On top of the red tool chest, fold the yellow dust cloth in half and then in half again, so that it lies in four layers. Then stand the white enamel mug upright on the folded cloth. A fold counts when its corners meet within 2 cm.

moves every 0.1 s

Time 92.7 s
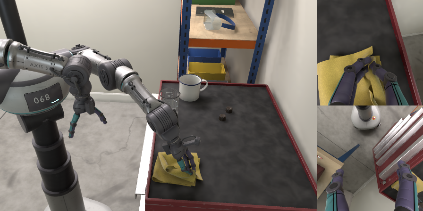C535 R454621394500600500576500566083t500450596i508549597m492549597e399567395 L524645378546586478466494406000t500503598i508497598m492498598e470599431

L501492503
L503491505500500501500
L504493505
L504499503
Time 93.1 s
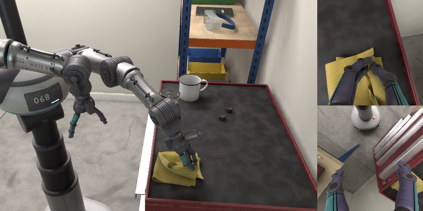C535 R454621394500600500576500566083t500450596i508549597m492549597e399567395 L525642379545586477466494406000t500503598i508497598m492498598e471598432

L502505501500500499500
L501508499
L500506498500500499500
L499504499
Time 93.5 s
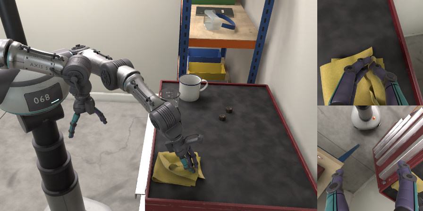C535 R454621394500600500575500566083t500450596i508549597m492549597e399567395 L526645379546586478466494406000t500503598i508497598m492498598e471600431

hold
hold
L500499500
hold
hold
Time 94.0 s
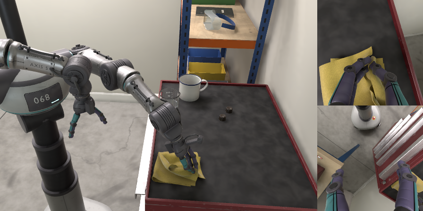C535 R454621394500600500576500566083t500450596i508549597m492549597e399567395 L526645379546586478466494406000t500503598i508496598m492498598e471600431

Lt500489494i500508496
Lt500493496i500504497m500505497
Lt500502498i500498498m500497498
Lt500508499i500493499m500491499
Lt500509499i500492499m500490499
hold
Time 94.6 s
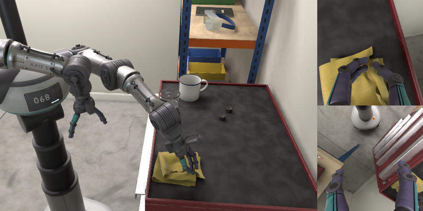C535 R454621394500600500575500566083t500450596i508549597m492549597e399567395 L526645379546586478466494406009t500511596i508490596m492491597e471600431

Li500497500
Lt500501500m500499500
hold
hold
L500495500
